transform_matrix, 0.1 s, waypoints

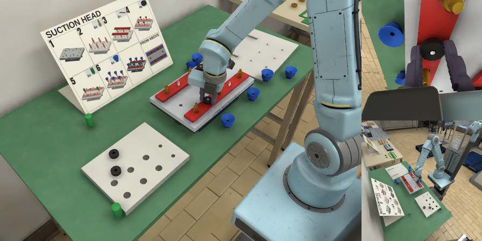R 433 -4 105, 1 0 -100, 95 32 1, 27. Base. Camera 31 583 769, 46 -50 -73, -74 -67 0
matrix: -0.323 0.946 0.006 0.433 0.946 0.323 -0.001 -0.004 -0.003 0.005 -1.000 0.105; gripper: 0.027
base: 0.000 0.000 0.000

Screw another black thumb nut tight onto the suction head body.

matrix: 0.532 0.847 0.003 0.434 0.847 -0.532 -0.005 0.008 -0.002 0.005 -1.000 0.104; gripper: 0.000
